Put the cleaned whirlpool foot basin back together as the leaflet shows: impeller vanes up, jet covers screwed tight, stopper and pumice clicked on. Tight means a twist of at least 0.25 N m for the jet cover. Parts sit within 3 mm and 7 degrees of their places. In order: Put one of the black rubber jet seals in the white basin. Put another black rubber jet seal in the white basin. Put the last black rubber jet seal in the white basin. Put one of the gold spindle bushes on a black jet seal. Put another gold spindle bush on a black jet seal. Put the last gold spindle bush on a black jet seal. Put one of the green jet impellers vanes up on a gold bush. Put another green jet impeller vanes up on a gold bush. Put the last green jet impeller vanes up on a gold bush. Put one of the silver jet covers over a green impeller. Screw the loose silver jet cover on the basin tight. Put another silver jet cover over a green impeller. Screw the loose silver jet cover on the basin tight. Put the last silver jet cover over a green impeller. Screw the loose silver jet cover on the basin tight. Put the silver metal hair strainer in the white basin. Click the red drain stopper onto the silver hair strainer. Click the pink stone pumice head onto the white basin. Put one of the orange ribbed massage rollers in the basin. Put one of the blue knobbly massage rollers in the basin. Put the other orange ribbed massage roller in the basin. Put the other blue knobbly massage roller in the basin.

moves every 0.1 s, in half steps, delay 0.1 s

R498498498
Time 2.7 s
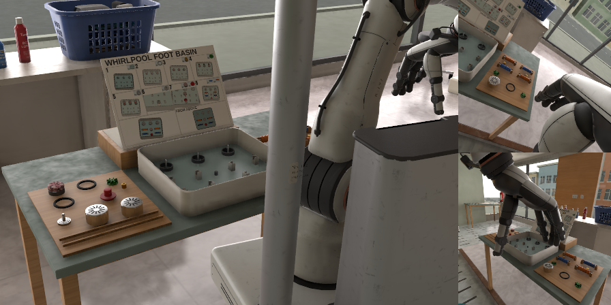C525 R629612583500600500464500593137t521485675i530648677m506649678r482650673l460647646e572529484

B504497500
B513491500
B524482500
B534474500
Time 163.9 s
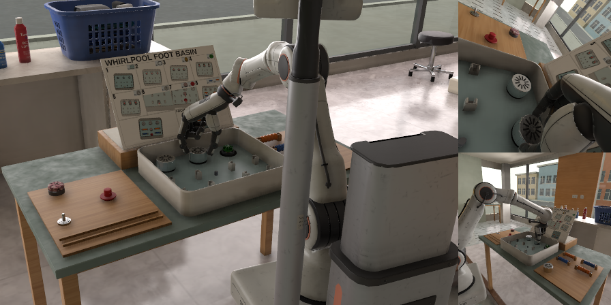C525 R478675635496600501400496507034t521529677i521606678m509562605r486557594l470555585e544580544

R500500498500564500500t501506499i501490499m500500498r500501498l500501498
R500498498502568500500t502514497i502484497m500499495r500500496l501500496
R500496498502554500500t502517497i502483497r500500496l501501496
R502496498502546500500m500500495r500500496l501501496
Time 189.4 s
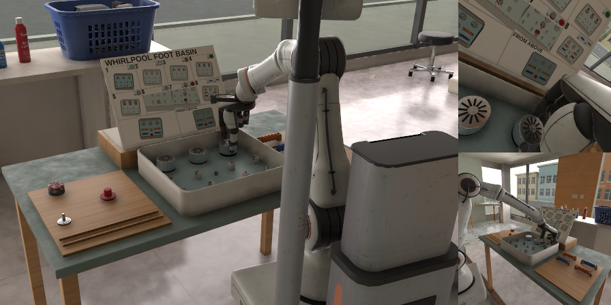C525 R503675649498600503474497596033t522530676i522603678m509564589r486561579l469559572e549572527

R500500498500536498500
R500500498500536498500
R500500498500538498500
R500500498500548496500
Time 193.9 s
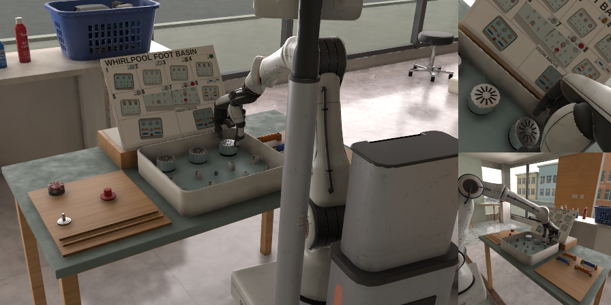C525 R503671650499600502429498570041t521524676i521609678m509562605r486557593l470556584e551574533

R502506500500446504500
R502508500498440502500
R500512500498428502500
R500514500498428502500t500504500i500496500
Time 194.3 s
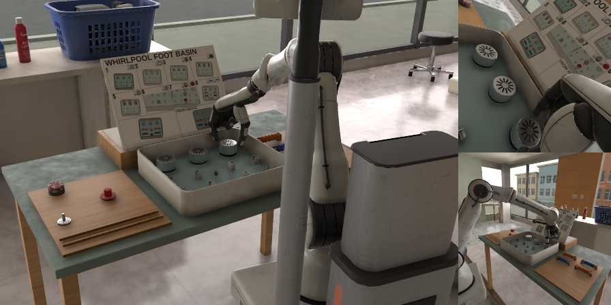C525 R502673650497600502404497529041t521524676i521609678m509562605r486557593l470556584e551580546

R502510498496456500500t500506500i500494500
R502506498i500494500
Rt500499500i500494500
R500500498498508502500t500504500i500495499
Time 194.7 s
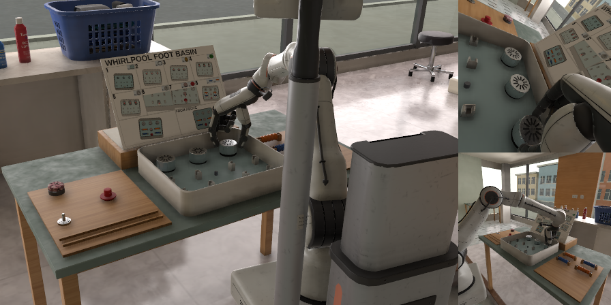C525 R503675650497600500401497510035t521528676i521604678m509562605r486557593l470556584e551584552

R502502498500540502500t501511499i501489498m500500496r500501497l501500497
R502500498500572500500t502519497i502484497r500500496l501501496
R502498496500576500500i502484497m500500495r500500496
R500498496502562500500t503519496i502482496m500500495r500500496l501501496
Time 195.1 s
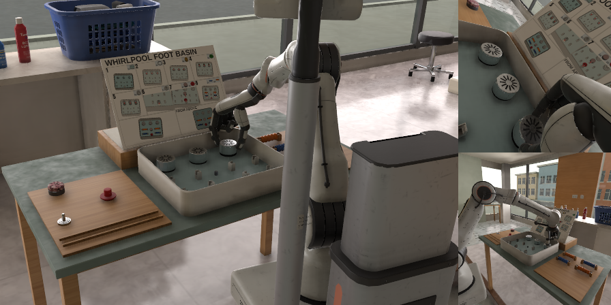C525 R503675650497600500413497550032t520530676i522602678m509562601r486557590l470556581e551578541

R500498498504556500500r500500496
R500498498504552498500m500500496r500501496l500501497
R500498496502546498500t503518497m500500496r499501496l500501497
R500498496502538498500
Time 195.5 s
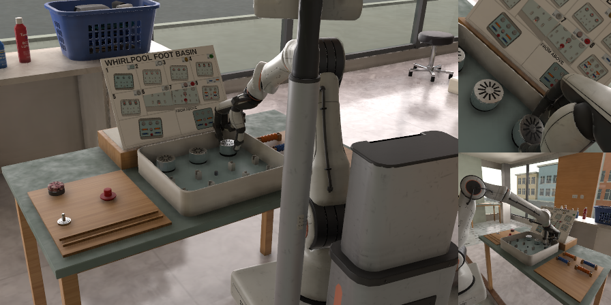C525 R503675650497600501437497577031t521530676i522602678m509562596r486557585l470558577e551575533

R500498498502534498500m500500496r500501496l500501497
R500498498502534498500
R500498498502534498500m500501497r500502498l500501497
R500498498502534498500
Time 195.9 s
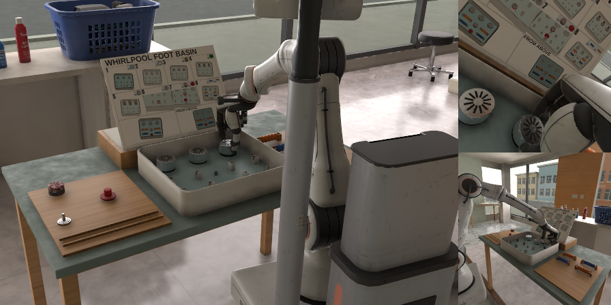C525 R503675650498600502460497592032t521530676i522602678m509562591r486558581l469559573e550573529

R500498498502534498500m500501498r499502499
R500498498500534500500
R500498498500534500500
R500498498502534498500
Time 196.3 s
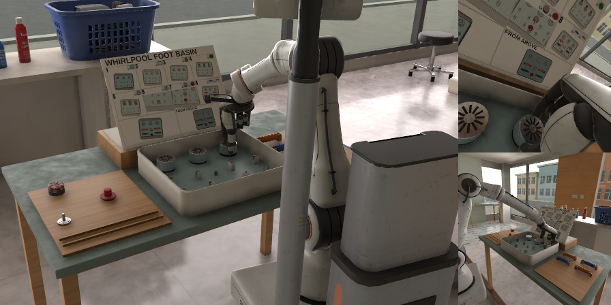C525 R503675650498600503485497599032t521530676i522602678m509564589r486560580l469559572e548573527

R500498498502534498500
R500498498500536498500
R500498498500552498500
R500498498500572498500
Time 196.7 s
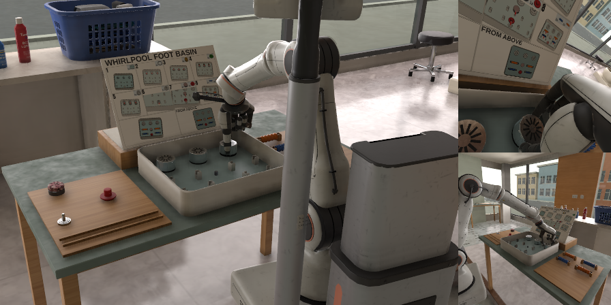C525 R502675649499600503514497599032t521530676i522602678m509564589r486560580l469559572e545573527

R500498498500582496500
R500498500500584496500
R498498500500586498500
R500498500500584498500
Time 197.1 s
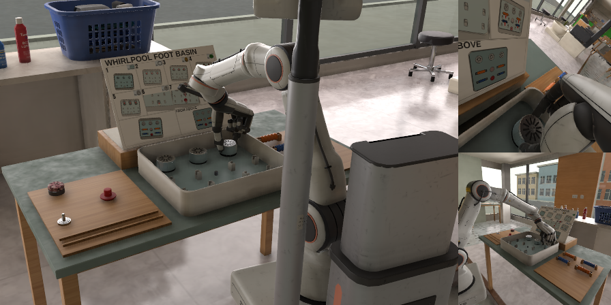C525 R502675649501600503569497572032t521529677i522602678m509564589r486560580l469559572e536578536

R500498500498584496500
R500498500498580498500
R500498500498574498500t504519497r500501499
R502498500498572498500
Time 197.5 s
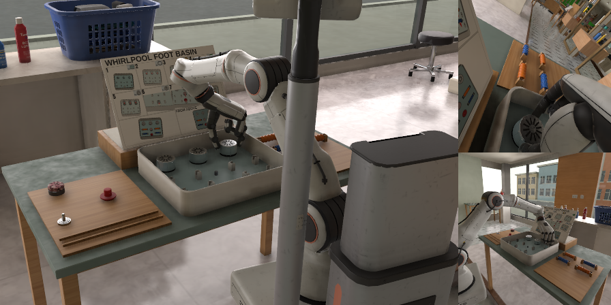C525 R502675649503600502598497519032t521529677i522602678m509564589r486560580l469559572e525590550

R502498500498556498500
R502498500498528500500
hold
hold
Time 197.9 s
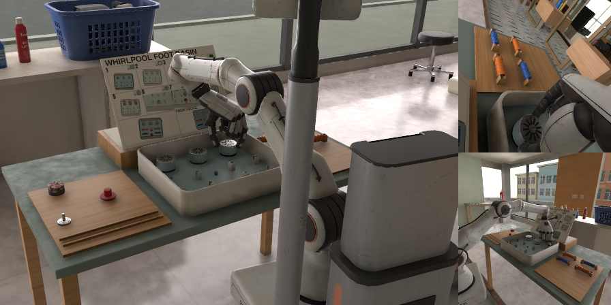C525 R502675649503600500599497485032t521530677i521602678m509564589r486561579l469559572e521603561

R502496500t502515497i501486497
R502492500500494500500t501506499i501495499
R502488500500470498500t500499500i500501500
R502482500500444498500t500499500
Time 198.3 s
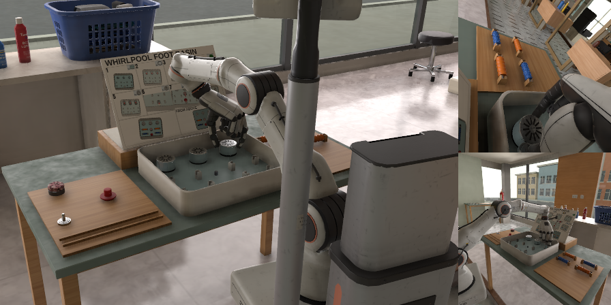C525 R502675650503600500599497490033t521529677i521603678m509564589r486561579l469559572e521602561

R502478498502430500500t500499500i500501500
R502480496502422502500t499499500i500502500
R502482496500418502500t499496500i500505500m500500502r500499501l500499501
R502484496502416502500t500496500m500499508r500498506l501498505
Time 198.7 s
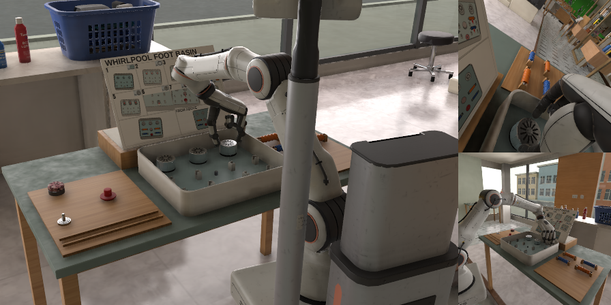C525 R502672650503600501590497544037t521527677i521605678m509564589r486561579l469559572e527588548

R502492496502414502500t500498500m500499508r500498505l501496506
R502496496502416502500m500500509r500498509l501498507
R502498498502420502500m500500508l500499504
R502496496502424502500m500499507r500499507l501500502
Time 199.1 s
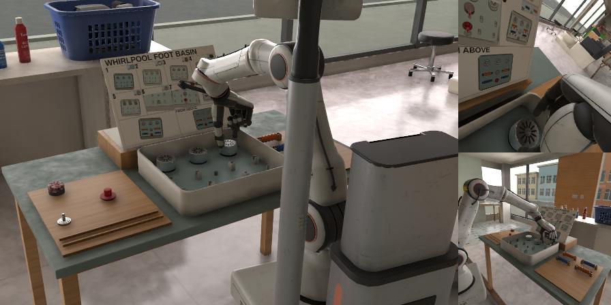C525 R502671650502600502539497592041t521524677i521609678m509563601r486558589l469556580e541575531

R504498496502428504500r500500503l501500502
R506496498502444504500r500500503l501500502
R506496500502458504500l500500503
R502498498500464504500
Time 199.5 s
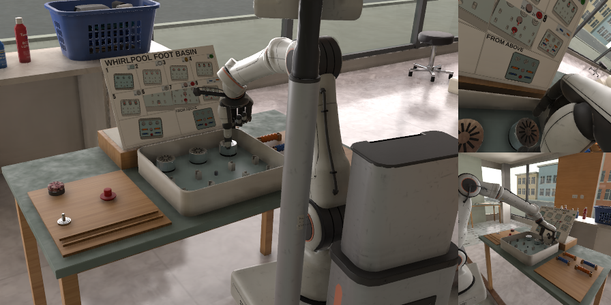C525 R502670649500600503495497600041t521524677i521609678m509561605r486557594l470556582e547572525

R504498498500464502500m500500501l500500502
R504498500500464502500
R504498500500464502500
R502498500500464502500
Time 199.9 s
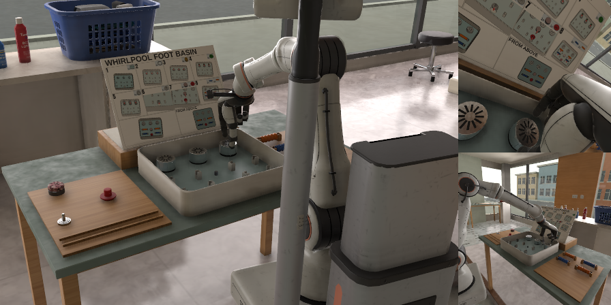C525 R503670649500600503467497594041t521524677i521609678m509561606r486557594l469556584e549572526

R502498498498464502500
R502500498498464502500
R502500500500464504500
R502498500500464504500
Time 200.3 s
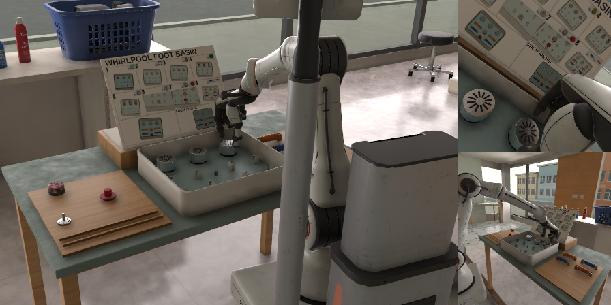C525 R503670649499600503446497584041t521524677i521609678m509561606r486557594l469556584e550573528

R502500498498458502500
R500504498498450502500
R502510500498444502500
R502510500498442502500
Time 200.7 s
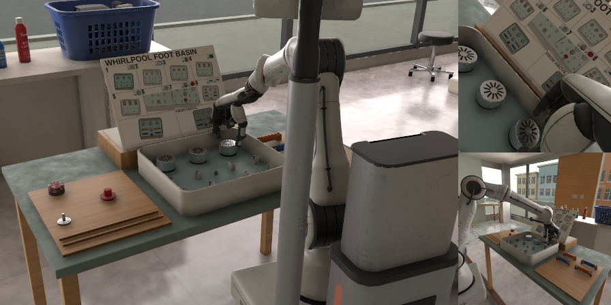C525 R503671649498600503420497560041t521524677i521609678m509561606r486557594l469556584e551575534

R500510500498432502500
R500514498496420502500
R502514498496430502500t500506500i500495500
R502510500496464502500
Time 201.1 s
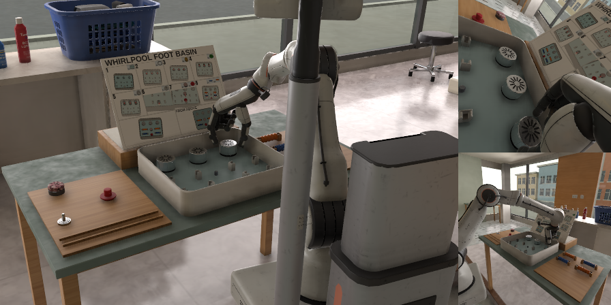C525 R503674650497600501400497505039t521525677i521608678m509561606r486557594l469556584e551585553

R502504498t500506500i500495500
Rt500500499i500495500
R500500498498518500500t500503499i500497499
R500500498498552500500t501510498i501491498m500500497r500500497l501500498
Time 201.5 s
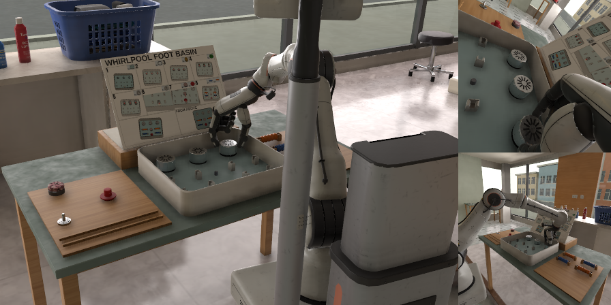C525 R503675650497600500400497506034t521528676i521604678m509561606r486557594l469556584e551586554

R500498498500576500500t502517497i502486497m500499495r500500496l501501496
R500498498502572500500t502518497i502484497r500500496
R500496496504562500500m500500495r500500496l501501496
R500496496504558500500m500500495r500500496l501501497
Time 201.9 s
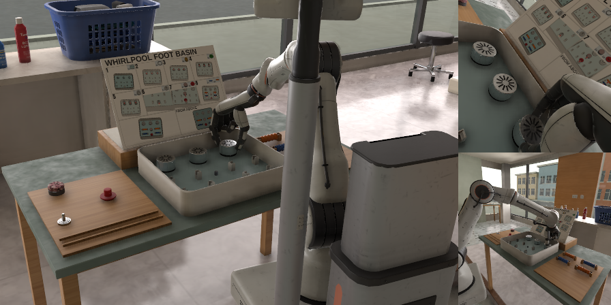C525 R503676650497600500414497551030t521530676i522602677m509561601r486557590l470556580e551579543

R500498496504554500500t503517497m500500495r500500496l501501497
R500496498502546498500m500500496r500501496l500501497
R500496498502538498500m500500496r499501496l500501497
R500498498502534500500m500500496r499501496l500501497
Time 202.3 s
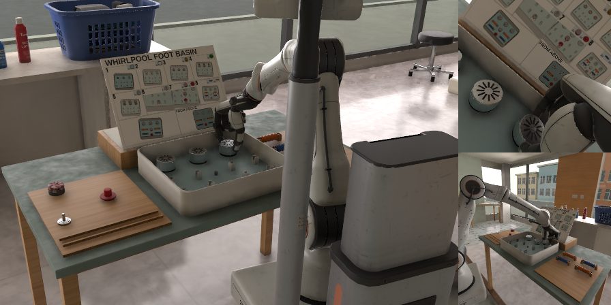C525 R503676650498600501439498579030t521530676i522602677m509561594r486558585l470558576e550574533

R500498498502532500500
R500498498502534498500m500502498r500501497l500501498
R500498498502534498500
R500498498502534498500m500502498r500502498
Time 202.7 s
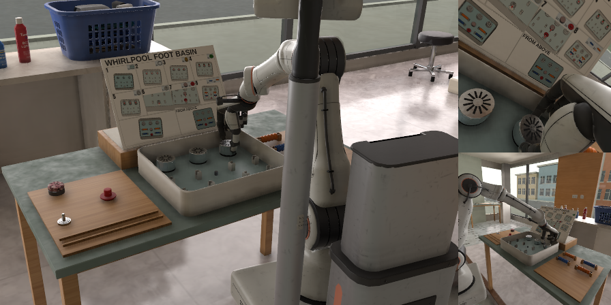C525 R503676649498600502461497592031t521530676i522603677m509562590r486559581l469559573e549573529

R500498498502534498500
R500498498502534498500
R500498498502532498500
R500498498500534500500
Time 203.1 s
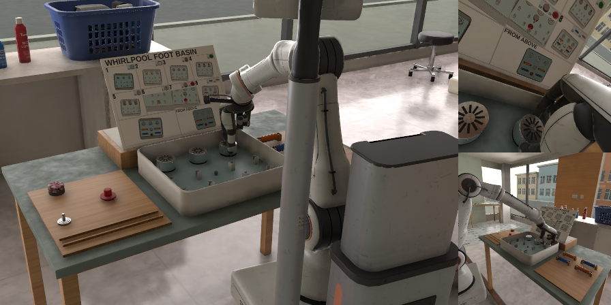C525 R503676649499600503489497599031t521531676i522603677m509563589r486560580l469560573e547573527

R500496498500534500500
R498498498500542498500
R500498500500558498500
R500496500502570498500
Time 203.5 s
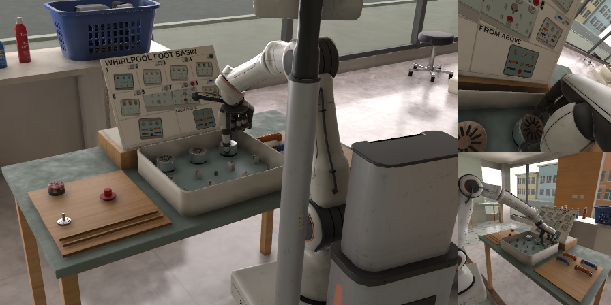C525 R502676649499600503517498599031t521531676i522603677m509563589r486560580l469560573e545573528

R500498500502578496500
R500498500500584496500
R500498500500588498500
R500498500500586498500
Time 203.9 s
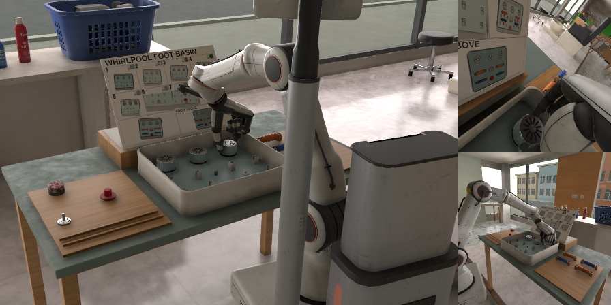C525 R502676649501600503576497565032t521530676i522602677m509563589r486560580l469560573e533581540

R500498500498584498500
R502496502498578498500
R502496502498572498500
R502496500498568498500
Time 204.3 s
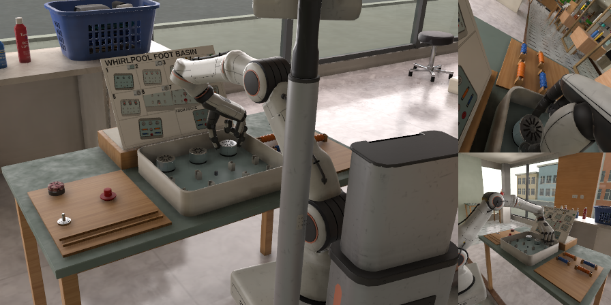C525 R502676650503600502599497517032t521530676i522602677m509563589r486560580l469560572e525591551

R502498500498554498500
R502498500498526500500
hold
hold
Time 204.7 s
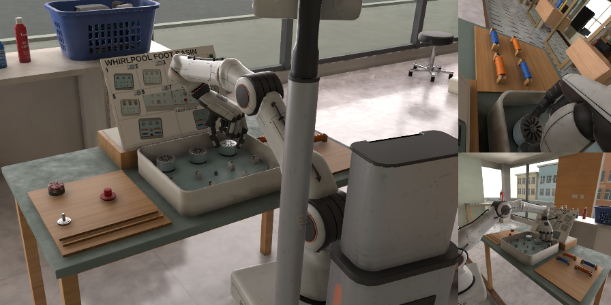C525 R502676650503600500599497485032t521530676i522602677m509563589r486560580l469560572e521603561

hold
hold
R504496500t504517497r499501499
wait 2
R504494500t501509499i500492499
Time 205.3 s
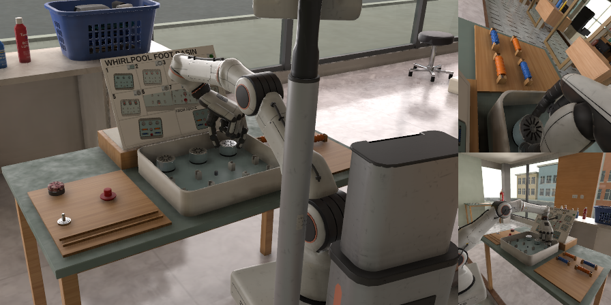C525 R502676650503600500599497486032t522530676i522602677m509563589r485561579l469560572e520603562

R504492500500494500500t499500500i501500500r501500500
R504486500500470500500t499499500i500501500
R502480498500442500500t500499500i501502500
R502478496502428500500t500499500i500502500
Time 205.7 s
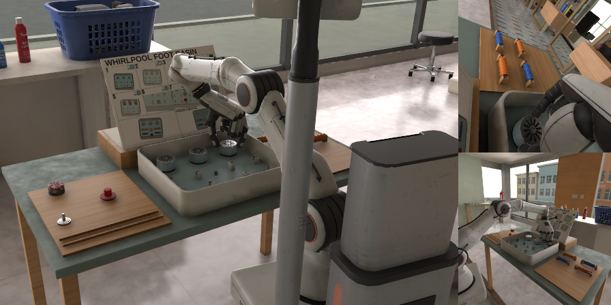C525 R502674650503600500600497502036t521527677i522604678m509564589r486561580l469560572e523596556

R502482496502422500500t500499500i500503500r499500500
R502482496502416500500t500498500i500502500
R502486496502416502500
R502492496502416502500t500498500i500501500m500499507r500499502l501497504
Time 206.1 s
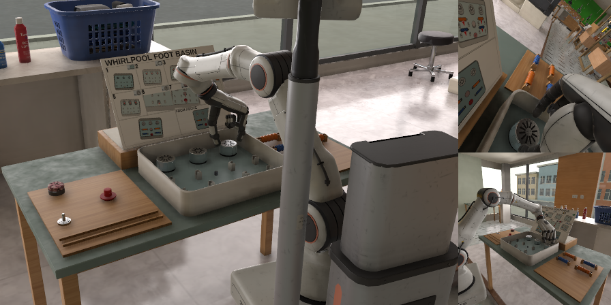C525 R503671650504600501585496552038t521526677i522607678m509563589r486560580l469560572e530584544

R502496496502416502500m500499508r500497509l500498504
R502498496502414502500i500502500m500500508r500499507l501498508
R502498496500418504500m500500508r500499504l500499505
R502496498500434504500m500499508r500500503l500500502
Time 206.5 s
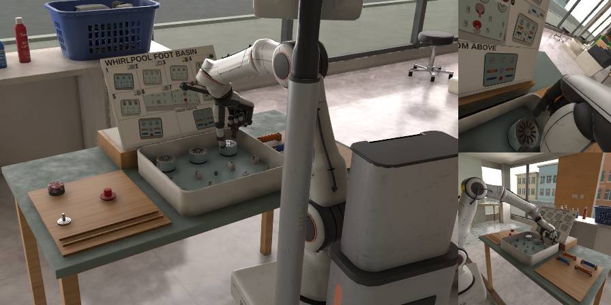C525 R502671650502600502536497593040t522524677i522608678m509563597r486558587l469557578e541575530

R504494498502450504500r500500503l500500502
R502496498502460504500r500500503
R504498498502460504500r500500503l501500502
R504498498500462502500r500500503l501500502
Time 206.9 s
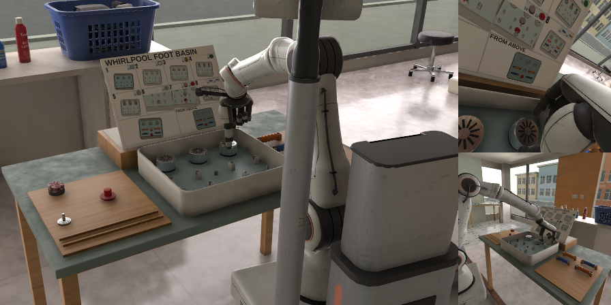C525 R502671649500600503490497600040t522524677i522609678m509561605r486558591l469556582e548572525

R504498500500462502500r500499502
R502498500500464504500l500499501
R502498500500466504500r500500501l500499501
R502498500500464502500
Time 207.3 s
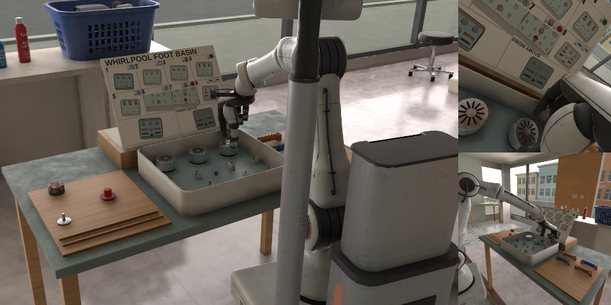C525 R503671649499600503463497593040t522524677i522609678m509561605r486557593l469556584e550572526

R502500498500464502500
R502500498498462502500
R500498498498456502500l501500500
R500498500498452502500
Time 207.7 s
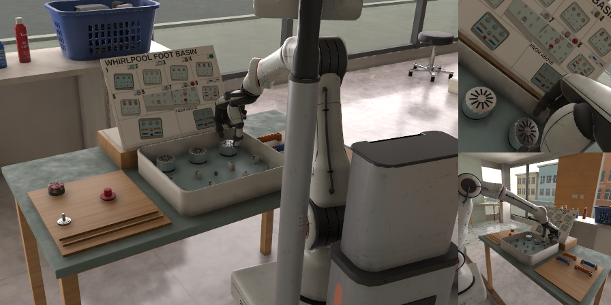C525 R503671649499600503441497581040t522524677i522609678m509561605r486557594l469555584e551573529

R502498500500452504500
R502502500498444504500
R502508500498434502500
R500512500498426500500
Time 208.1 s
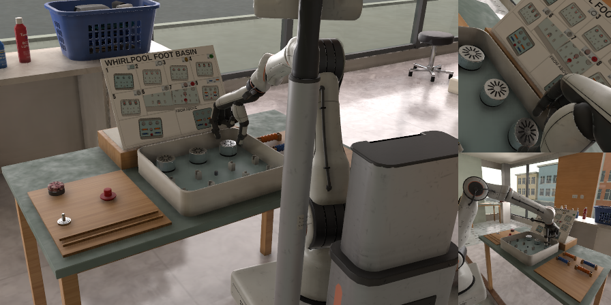C525 R503671650498600502411497546040t522524677i522609678m509561605r486557594l470555584e551578542

R500514498496420502500
R500516498496414502500
R502516500496432500500t500506500i500495500
R502510500496470500500i500491500
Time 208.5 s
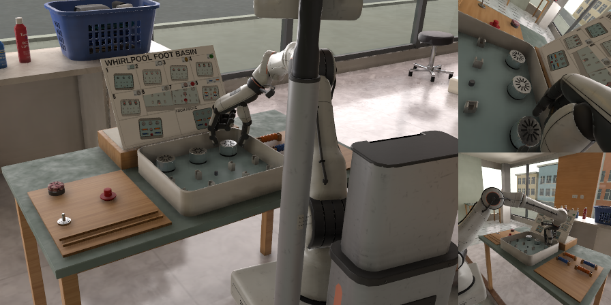C525 R503674650497600501401497487040t521524677i522609678m509562605r486557594l470555584e550590560

R502504498t500506500i499496500
Rt500501500i500502500
R502502498498518500500t501510498i501490498m500500499r500500498l500500499
R500500498498552500500t502521496i503478496m500500496r500500496l500500496
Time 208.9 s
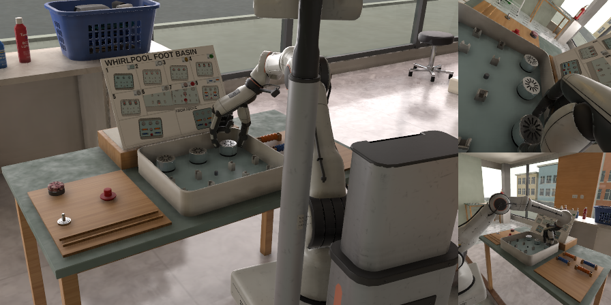C525 R503675650497600500402497481033t521529677i522606678m509562605r486557594l470555584e550591560

R500498496500576500500t502529493i503470493m500500495r500500496l501501496
R502496496502584500500m500500495r500500496l501501496
R502496496504584502500t503529493m500500495r500500496l501501496
R500496498504574502500t503527494i503473494m500500496r500500496
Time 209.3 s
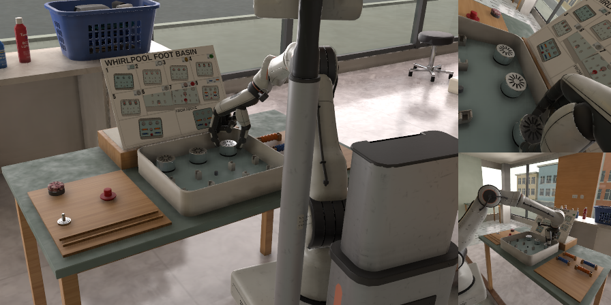C525 R503676650497600499407498536030t521532676i521603677m509562599r486557589l470556579e551579543

R500496498504558500500t503526494i503475494m500500496r500501496l500501497
R500496498504550498500t503525494i503476494m500500496r500501496l500501497
R502498498504548498500t502523495i503478495m500500496r499501496l500501497
R502498498502546500500t502521495i503480496m500501496r499501496l500501497
